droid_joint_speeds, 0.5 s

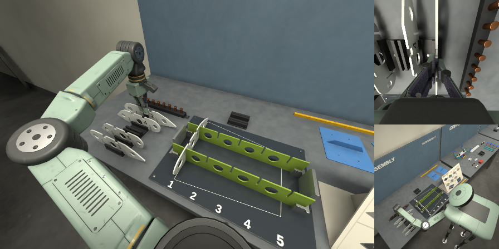R joints -77 102 80 79 80 102 98, 690 345 58, -1 0 -100, 98 -20 -1, 4. Torso joints 573. Base. Head 15 43. Camera 236 22 457, 70 19 -69, 26 -97 0

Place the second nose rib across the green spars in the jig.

[0.06, 0.15, -0.09, -0.16, -0.09, 0.14, 0.05, 1.00, 0.000, 0.000, 0.000, 0.000, 0.00, 0.00]
